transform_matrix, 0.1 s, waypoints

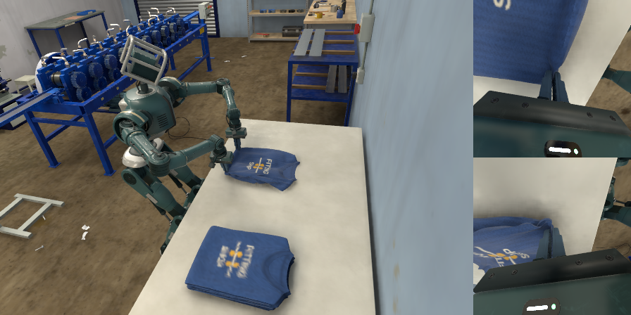R 466 -107 844, 6 27 -96, -100 1 -6, 5. L 478 94 843, 7 -9 -99, -100 1 -8, 4. Base. Camera 922 -1299 1817, -25 77 -58, 96 26 -7
right matrix: 0.009 -0.998 0.057 0.466 -0.962 0.006 0.274 -0.107 -0.274 -0.057 -0.960 0.844; gripper: 0.005
left matrix: -0.015 -0.997 0.074 0.478 -0.996 0.008 -0.087 0.094 0.086 -0.075 -0.993 0.843; gripper: 0.004
base: 0.000 0.000 0.000

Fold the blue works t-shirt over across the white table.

right matrix: 0.009 -0.998 0.054 0.466 -0.962 0.006 0.273 -0.107 -0.273 -0.054 -0.960 0.845; gripper: 0.000
left matrix: -0.014 -0.997 0.072 0.477 -0.996 0.008 -0.085 0.094 0.085 -0.073 -0.994 0.843; gripper: 0.000
base: 0.001 -0.001 0.000
